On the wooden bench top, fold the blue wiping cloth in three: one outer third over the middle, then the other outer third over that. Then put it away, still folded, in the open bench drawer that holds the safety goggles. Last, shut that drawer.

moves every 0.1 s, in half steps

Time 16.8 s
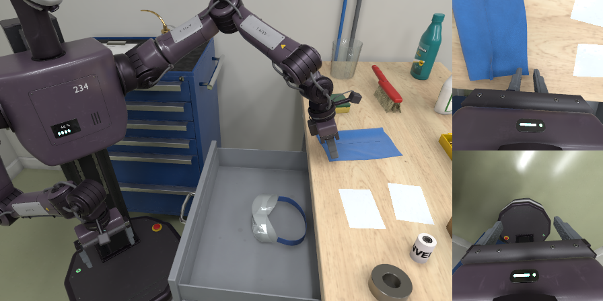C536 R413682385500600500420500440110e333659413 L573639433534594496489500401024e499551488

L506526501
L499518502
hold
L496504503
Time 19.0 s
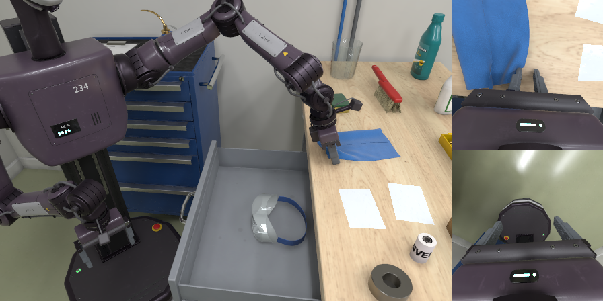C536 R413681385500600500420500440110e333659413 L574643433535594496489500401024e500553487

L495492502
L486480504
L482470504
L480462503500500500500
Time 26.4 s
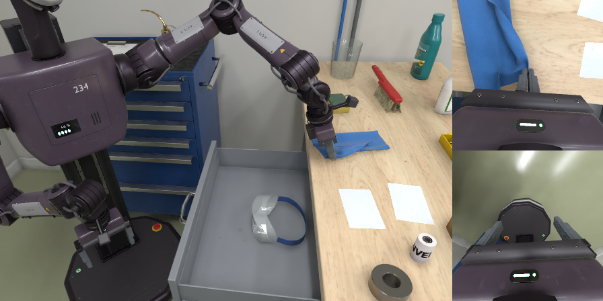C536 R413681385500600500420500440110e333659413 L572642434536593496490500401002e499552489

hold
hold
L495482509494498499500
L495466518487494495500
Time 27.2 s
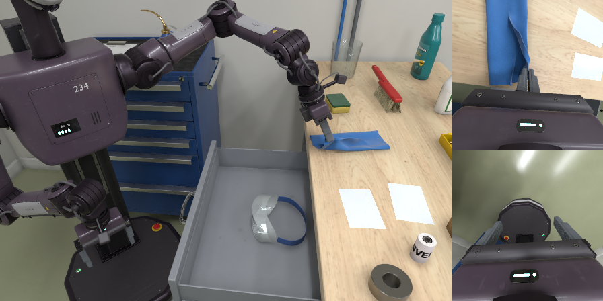C536 R413681386500600500420500440110e333659413 L571632444543588482498481402002e495561512

L496488520491492495500
L494486520491492495500e490540536
L493488521489494494500e483524536
L494496524488494493500
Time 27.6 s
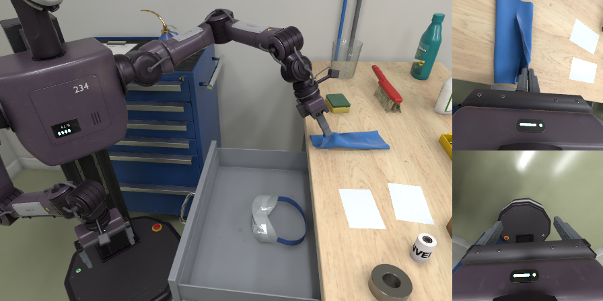C536 R413681385500600500420500440110e333659413 L571630448548585477502473404002e492569521

L493504530488492493500
L493510535487492495500
L493514535487492495500
L493524535487494495500
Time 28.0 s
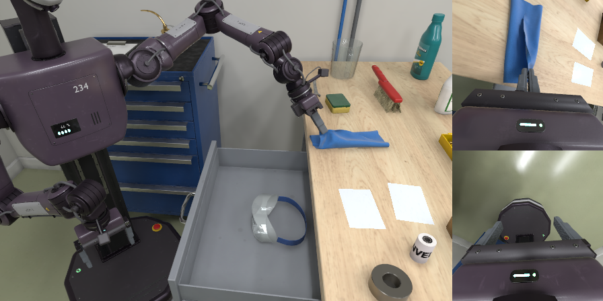C536 R413681385500600500420500440110e333659413 L570634455553580472506464407002e484562527

L494530533488494496500
L495526527492496498500
L496516516
L497506505
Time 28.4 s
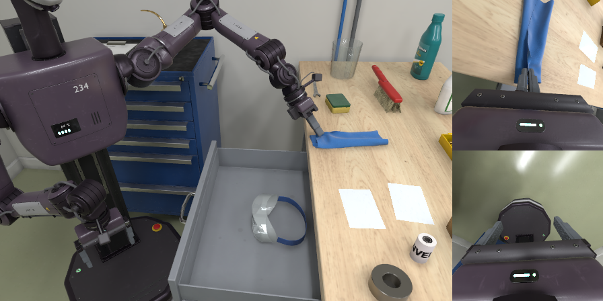C536 R413681385500600500420500440110e333659413 L569639460554578469508459409002e480559530

hold
hold
L497496501
L495494502499496497500
L490486502500488496500
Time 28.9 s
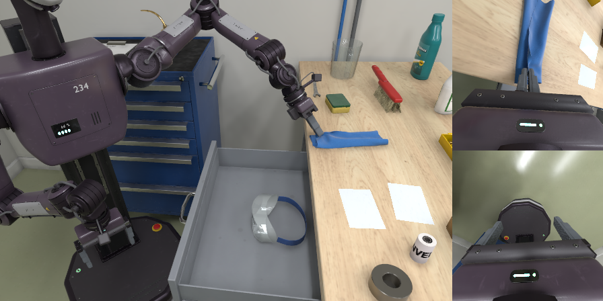C536 R413681385500600500420500440110e333659413 L569639460555578470508459409002e480559530

L488488501500486496500
L490500502501494498500
L493510501499500502500
hold
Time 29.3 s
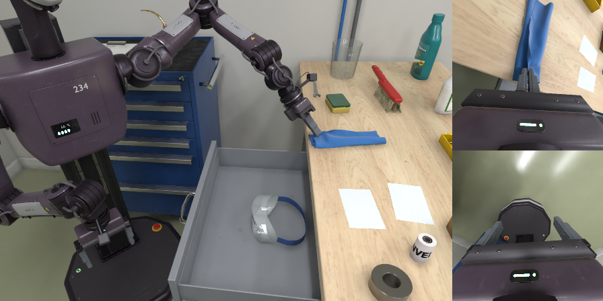C536 R413681385500600500420500440110e333659413 L567639460558577473513459410002e479559531

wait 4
L497498501500500500531
hold
hold
hold
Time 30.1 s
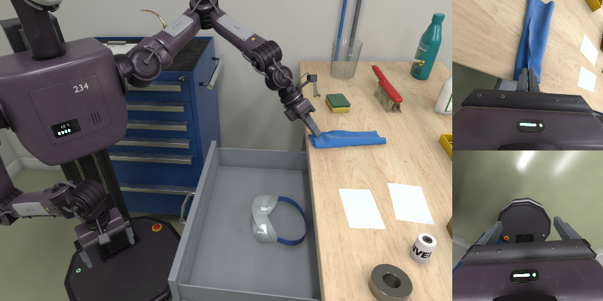C536 R413681385500600500420500440110e333659413 L567639460557577473513459410002e479559531

hold
hold
hold
hold
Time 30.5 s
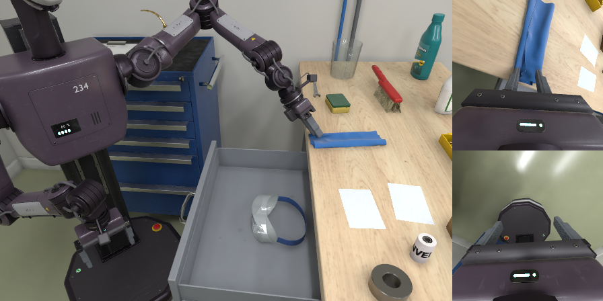C536 R413681385500600500420500440110e333659413 L567639460557577473513459410033e479559531

L497494501500502500500
L497480505504510502500
L497466510505522503500
L497458510508536506500
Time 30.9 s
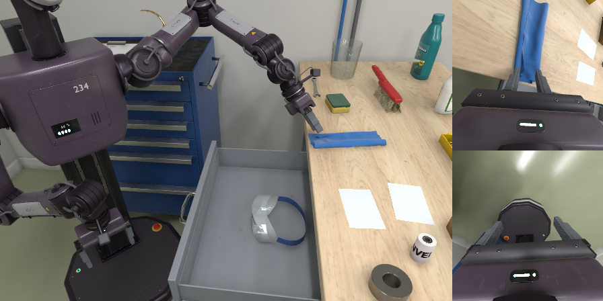C536 R413681385500600500420500440110e333659413 L567634461552579469503462408033e478557531

L495458509511548508500
L495470502516556509500
L496482498517560507500
L497492494517562507500
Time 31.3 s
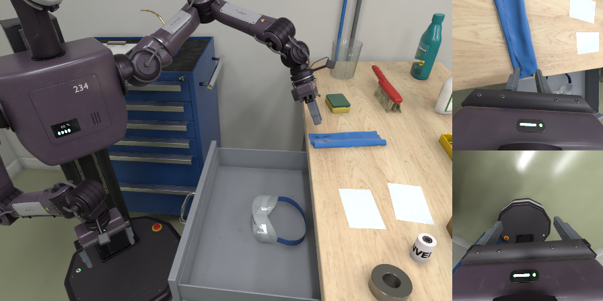C536 R413681385500600500420500440110e333659413 L567629462531586460464472411033e479553528

L495494493518562505500
L492496494520560501500
L492498494519560499500
L495500493518562496500
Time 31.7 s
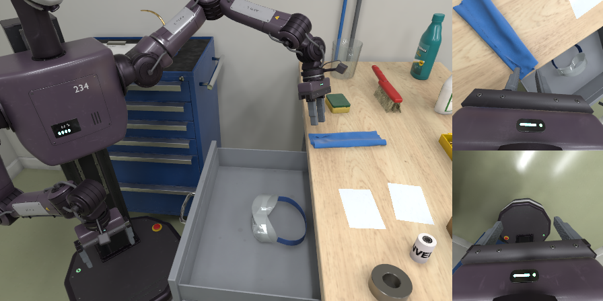C536 R413681385500600500420500440110e333659413 L566629460511592464427483434033e486548516

L495502493518560496500
L495504493517558493500
L495506493516556491500
L495508493514550491500
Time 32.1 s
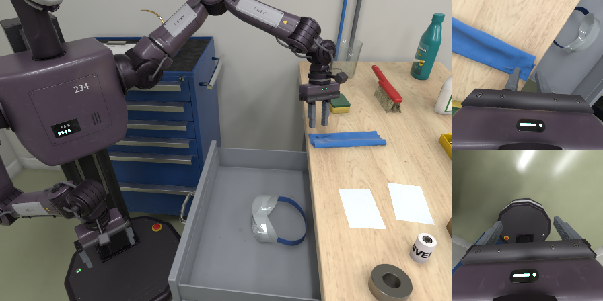C536 R413681385500600500420500440110e333659413 L566630458502596474404494471033e489541502

L494512494511544492500
L495510497508534493500
L496506500506524494500
L496502500503514495500
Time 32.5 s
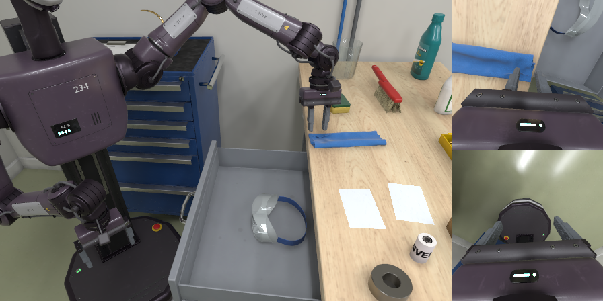C536 R413681385500600500420500440110e333659413 L565633457501598479400500495033e490539495

L497500501501504498500
hold
L498498499
L496502498500500500495
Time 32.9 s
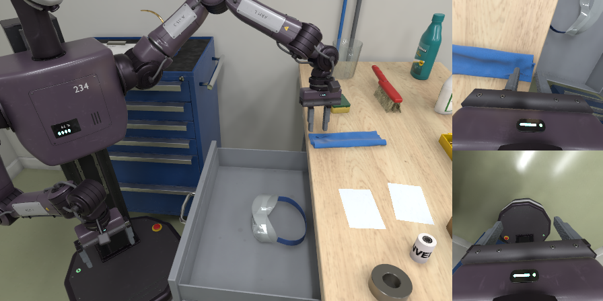C536 R413681385500600500420500440110e333659413 L565633457501598479400500495033e490539495

L492518498498504499500
L491534495498508499500
L493536496500508500500
L495532497
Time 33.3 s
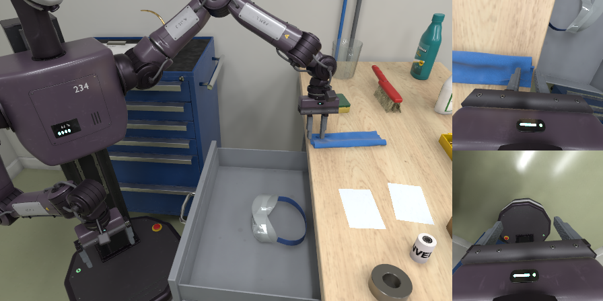C536 R413681385500600500420500440110e333659413 L564640456500598479400500500028e492542495

L496524500498502499500
L496516500
L497506501
hold
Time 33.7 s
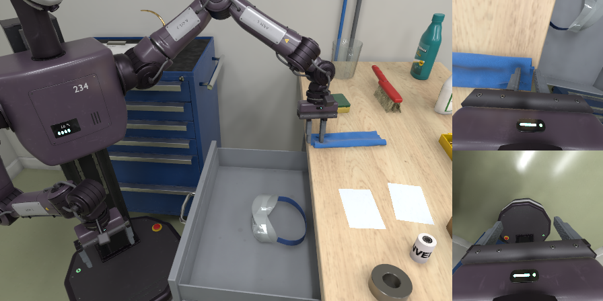C536 R413681385500600500420500440110e333659413 L564643456500598478400500501028e493543495

hold
L497502501500500500490
L497502501500500500490
L497502501502500501490
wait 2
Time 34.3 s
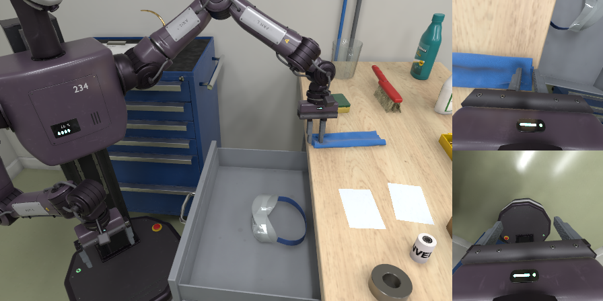C536 R413682385500600500420500440110e333659413 L564643456500598479400500501018e493543495

L495502502499500502491
L495502502499500502491
L495502502500500500495
hold
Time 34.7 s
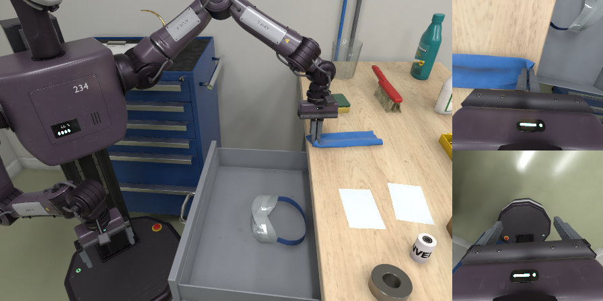C536 R413681385500600500420500440110e333659413 L564643456500598478400500501004e493543495

hold
L497504501
hold
L496504503500500500490
hold
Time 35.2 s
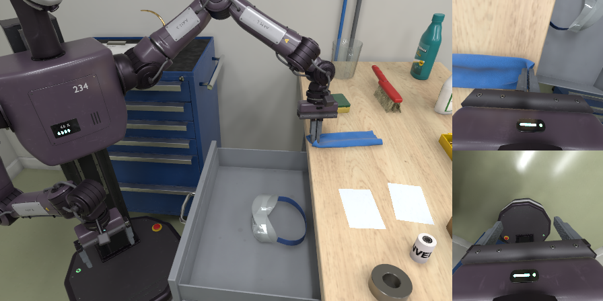C536 R413681385500600500420500440110e333659413 L564643456500598478400501501003e493543495

hold
L501484503502500496500
L502466505501498494500
L504446505499500488500
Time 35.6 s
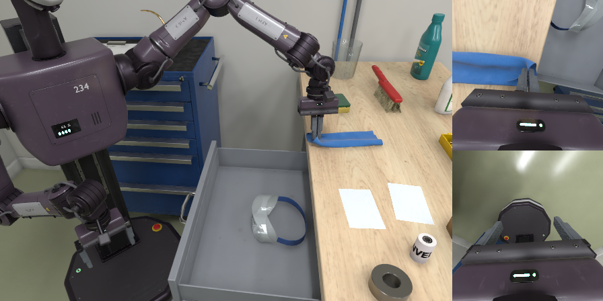C536 R413682385500600500420500440110e333659413 L565640456503598479400503501003e491541496

L506432506500500484500
L507430508500500484500
L508434506501500485500
L506444506502500488500
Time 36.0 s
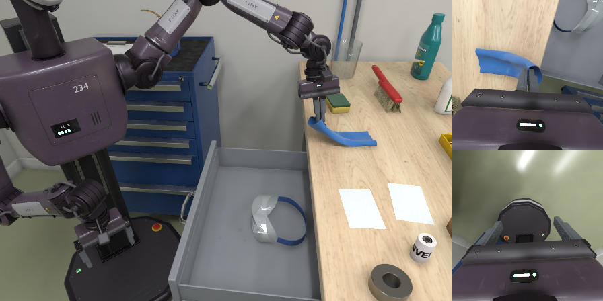C536 R413681385500600500420500440110e333659413 L567624458516596479401516501003e484534499

L504456505500500491500e485490510
L501476503498500495500
L499492502
hold
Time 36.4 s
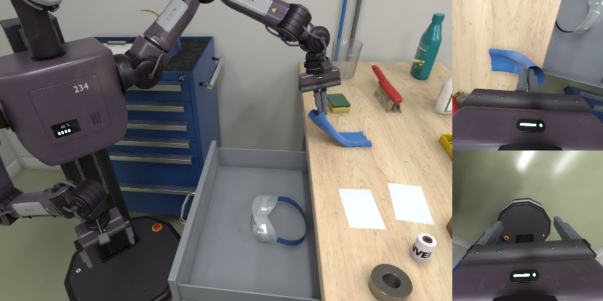C536 R413681385500600500420500440110e333659413 L568620458519596478402519501003e482533501

hold
L496498500501500498500
hold
L494486499499502497500
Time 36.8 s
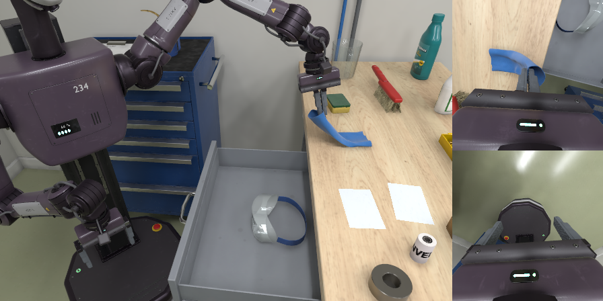C536 R413681385500600500420500440110e333659413 L568620458519596479402520501003e482532501

L487470495498504495500e490498515
L477450492500510491500e481498531
L469432490500514487500e476500541
L463420489499516486500e472504548
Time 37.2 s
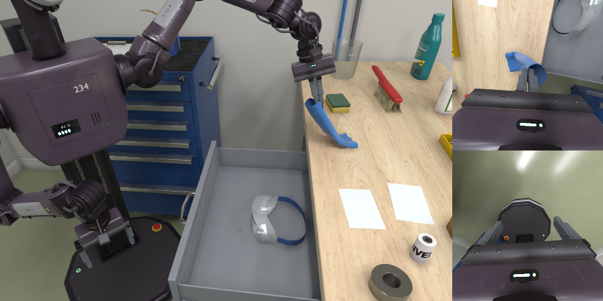C536 R413681385500600500420500440110e333659413 L564610457524594477404527508003e477532508

L461416488497518485500e474508549
L453430482497516485500e475510546
L441456475499510486500e480518546
L440496472500500491500e493526539
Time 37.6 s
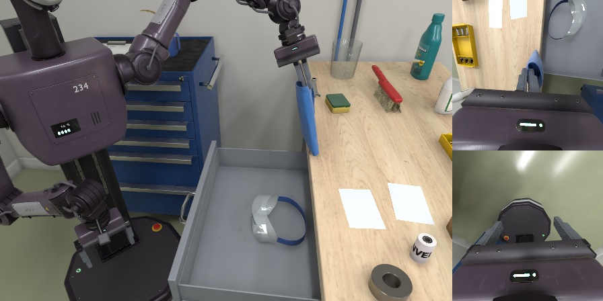C536 R413681385500600500420500440110e333659413 L552595452533590472409539517003e470535519

L450540475501492498500
L468570479502490501500
L488578484501494503500
L503578490
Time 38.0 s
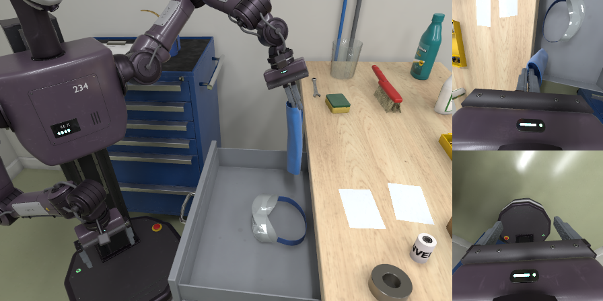C536 R413682385500600500420500440110e333659413 L547611447533591475408537513003e474540522

L513572493
L514570496499500502500
L507568499501500507500
L487564502502502513500
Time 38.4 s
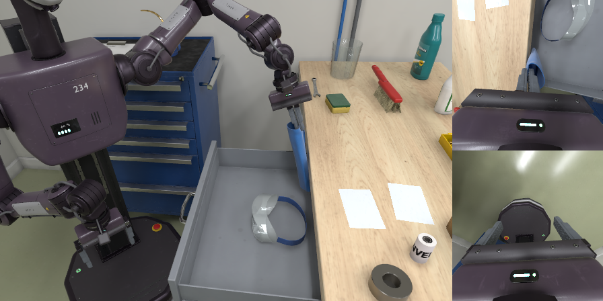C536 R413681385500600500420500440110e333659413 L549627447529592475407533513003e481546520

L463556505501502519500
L445552509503500524500
L441548509503500524500
L443550508502500522500
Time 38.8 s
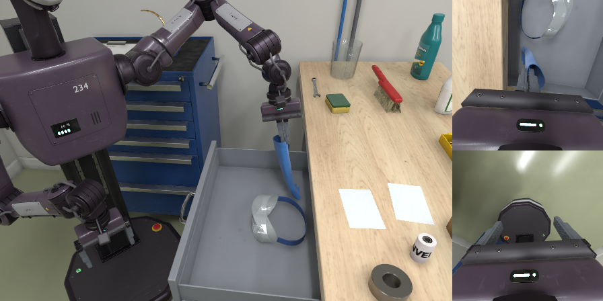C536 R413681385500600500420500440110e333659413 L538640448513596477402516514003e484549520

L446550507503500520500
L448552508502500517500
L450552509502500517500
L450550509502500517500
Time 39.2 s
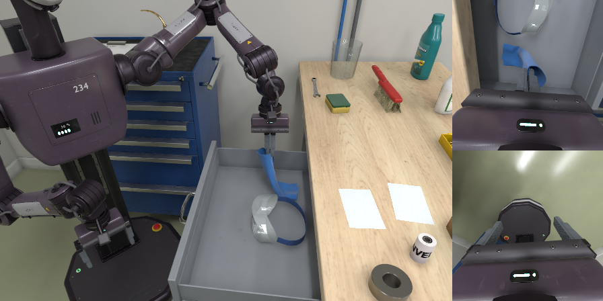C536 R413681385500600500420500440110e333659413 L527652450499598478401502514003e486553521

L451548508500500516500
L453546507501500514500
L453546507501500514500
L455544508501500514500
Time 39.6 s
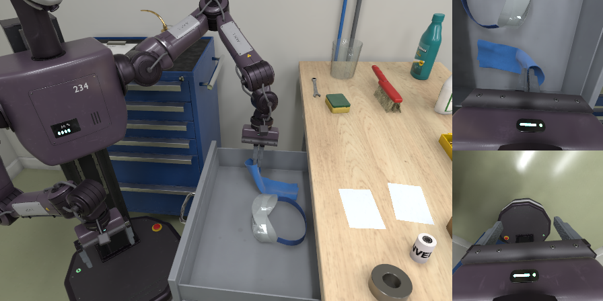C536 R413681385500600500420500440110e333659413 L518661451489597479401492514003e488558521

L455544508501500514500
L455542508501500512500
L458538507501500507500
L462534507
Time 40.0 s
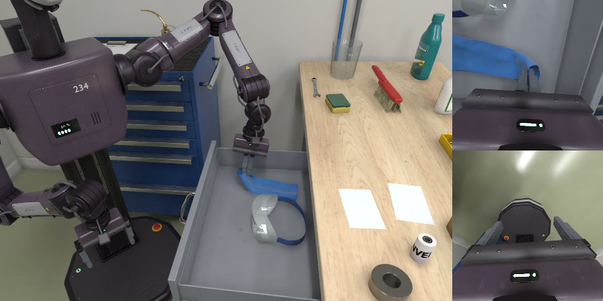C536 R413681385500600500420500440110e333659413 L508672453481596480402483514003e490562521

L465530506501500503500
L468526505
L473522504
L483516502
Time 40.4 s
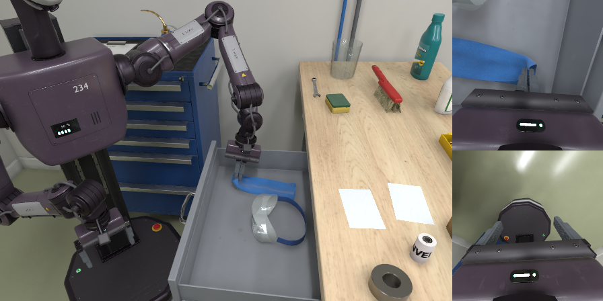C536 R413681385500600500420500440110e333659413 L502678453480596480403482514003e491564521

L490506502
hold
hold
hold
L500498500498500499524
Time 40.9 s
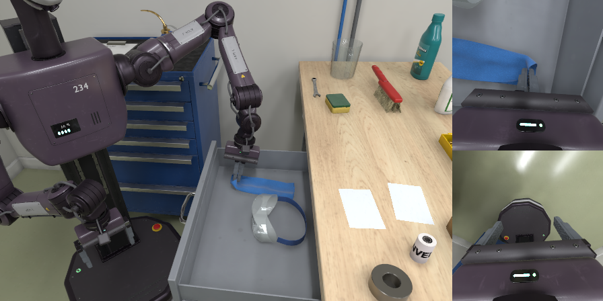C536 R413681385500600500420500440110e333659413 L501679453480596480403482514003e491564521

hold
L497498501
hold
hold
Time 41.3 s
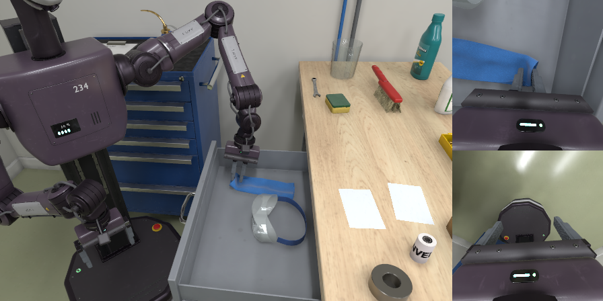C536 R413681385500600500420500440110e333659413 L501679453480596479402483514025e491564521

hold
hold
hold
L497488501
L497468501
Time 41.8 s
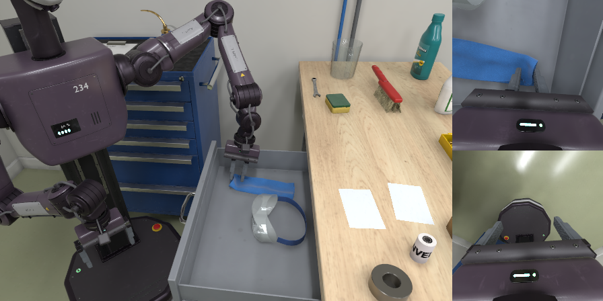C536 R413681385500600500420500440110e333659413 L501677453480596479403483514027e490563521

L497448501503496499500
L493432501505492498500
L488422498512482499500
L478420495521466500500
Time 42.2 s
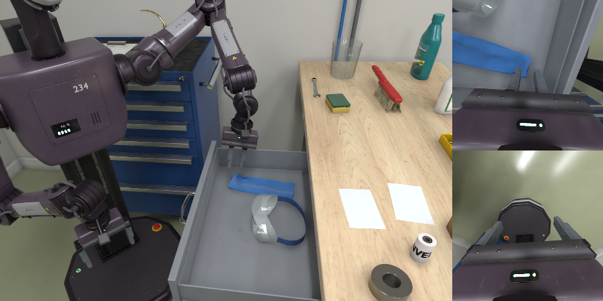C536 R413681385500600500420500440110e333659413 L500661453483597484401483501027e485554522

L472424492529456502500
L468430492532450504500
L462440491530448503500
L450450487528446503500e514478462
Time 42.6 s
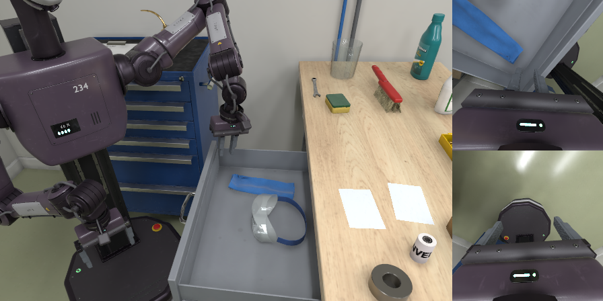C536 R413682385500600500420500440110e333659412 L492647451484599500409486460027e486553520

L436466484526444503500e510466451
L422482481526444498500
L415492477524446497500
L413498476524446497500
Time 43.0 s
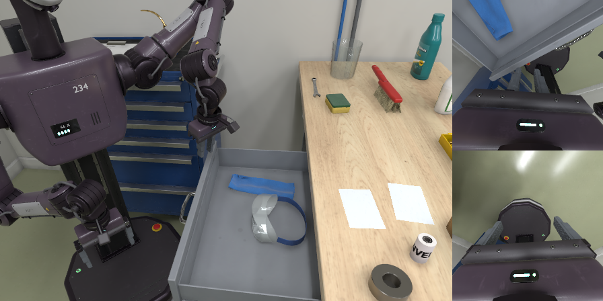C536 R413681385500600500420500440110e333659412 L475643446483598513434498425027e490546508

L425516480522448496500e524488426
L445542484516456495500e527502428
L468558492510466494500
L486562497506478494500
